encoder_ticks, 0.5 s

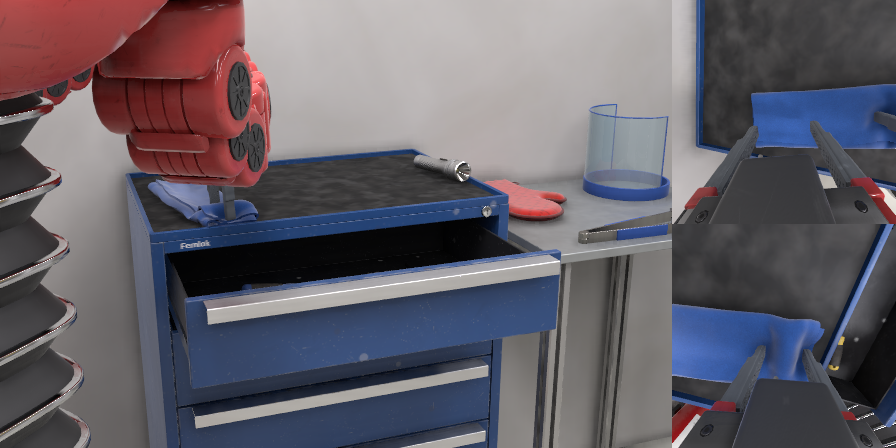R joints -12 32 -14 2 0 -34 72, 641 149 981, 5 -3 -100, -53 -85 0, 54. L joints 46 33 -22 4 5 -33 -33, 741 307 1034, 22 2 -98, -53 -84 -13, 76. Torso joints 686. Camera -561 -686 1399, 85 43 -30, 45 -89 -1
1910,2414,1892,2070,2048,1660,2863,54,2570,2422,1800,2092,2108,1672,1669,76,686

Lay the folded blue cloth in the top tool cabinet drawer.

1972,2419,1853,2063,2063,1665,2879,44,2570,2422,1799,2092,2107,1674,1669,76,689
